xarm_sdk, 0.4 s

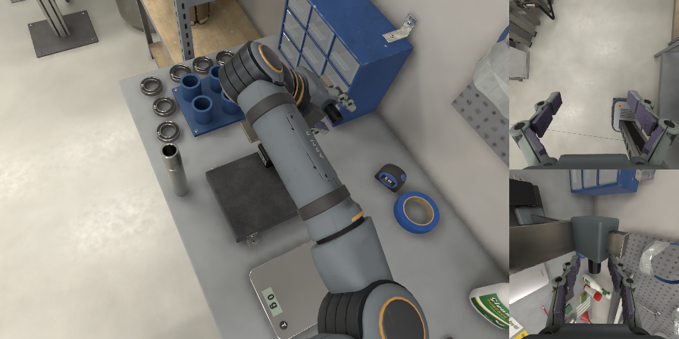R 423 -675 358, -6 -73 -68, 0 -68 73, 50. L 424 344 467, 41 15 -90, 8 -99 -13, 106. Camera 171 -359 839, 39 -26 -88, -44 -89 6
right.set_servo_cartesian([422.5, -674.6, 357.8, 133.1, 2.3, -2.6])
right.set_gripper_position(398)
left.set_servo_cartesian([424.5, 343.9, 467.4, -171.8, -24.5, 1.0])
left.set_gripper_position(850)

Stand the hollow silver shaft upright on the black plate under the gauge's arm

right.set_servo_cartesian([424.8, -661.1, 371.4, 134.1, 0.9, -2.5])
left.set_servo_cartesian([424.4, 343.9, 467.5, -171.9, -24.5, 1.0])
